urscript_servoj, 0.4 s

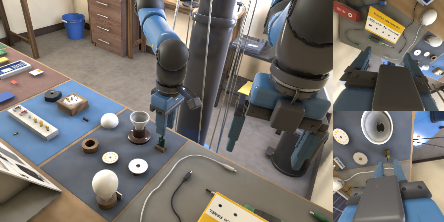R joints -31 2 91 0 -93 138, 398 -27 89, 0 1 -100, -96 29 0, 30. L joints -3 32 82 0 -115 3, 609 192 282, 0 0 -100, 0 -100 0, 94. Torso joints 830. Base. Camera 949 105 570, -78 -19 -60, -30 95 9
servoj([-0.5329, 0.0333, 1.5960, 0.0032, -1.6228, 2.3998]) # right
rq_move(174) # right
servoj([-0.0442, 0.5649, 1.4383, -0.0001, -2.0034, 0.0442]) # left
rq_move(0) # left
set_torso([0.830])
set_base([0.000, 0.000, 0.0000])

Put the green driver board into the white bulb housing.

servoj([-0.5197, 0.0390, 1.5121, 0.0031, -1.5453, 2.3864]) # right
servoj([-0.0441, 0.5644, 1.4394, 0.0000, -2.0038, 0.0442]) # left
set_base([0.000, 0.000, 0.0005])
